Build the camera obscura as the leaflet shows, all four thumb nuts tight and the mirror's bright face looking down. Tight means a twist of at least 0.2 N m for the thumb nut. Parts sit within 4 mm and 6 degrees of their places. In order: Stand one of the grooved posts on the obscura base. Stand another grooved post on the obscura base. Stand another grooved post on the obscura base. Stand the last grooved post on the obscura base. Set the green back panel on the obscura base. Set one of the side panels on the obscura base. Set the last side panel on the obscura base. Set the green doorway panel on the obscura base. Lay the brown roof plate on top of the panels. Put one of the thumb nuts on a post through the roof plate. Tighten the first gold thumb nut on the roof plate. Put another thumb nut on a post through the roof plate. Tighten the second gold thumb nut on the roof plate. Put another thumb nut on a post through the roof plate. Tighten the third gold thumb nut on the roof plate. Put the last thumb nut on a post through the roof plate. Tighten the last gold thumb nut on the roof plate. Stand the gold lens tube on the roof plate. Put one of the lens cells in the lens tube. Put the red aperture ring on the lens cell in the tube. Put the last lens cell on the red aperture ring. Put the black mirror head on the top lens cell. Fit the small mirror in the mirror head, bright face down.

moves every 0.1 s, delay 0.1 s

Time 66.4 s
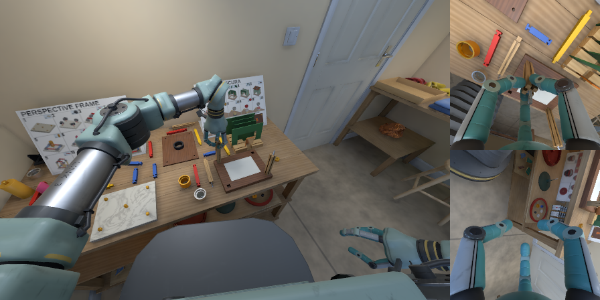C546 R605644284453579539501457590049t500467647i528516647m472517647e641529245 L491618368496600500517501598012t500517646i507496642m485492646e441558321 E494546

L499505498t499490495i498501499m512511492
L499504498t500496499i499500500m504504498
Lt500501500i501500500m499500500
Lt500502500i502499500m498500500
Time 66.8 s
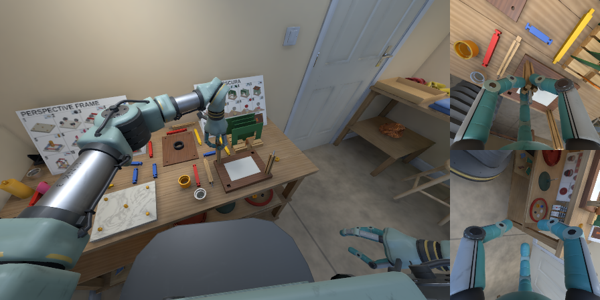C546 R605644284453579539501457590049t500467647i528516647m472517647e641529245 L491620368496600500517501598012t500518646i507496642m486491646e441559321 E494546

Lt500503500i503498500m497499500
Lt500504500i504497500m496499500
Lt500513500i514491503m488494500
Li517490504
